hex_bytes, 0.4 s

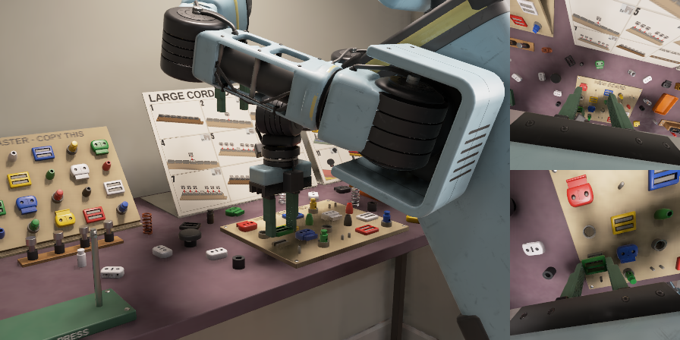R 47 350 964, 1 100 -1, 79 0 61, 39. L -47 147 1149, 0 100 0, 80 0 60, 47. Base. Camera 397, 0 24 97, 100 0 0

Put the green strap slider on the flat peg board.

80E820875800800800B9F800800800800800800936800800800
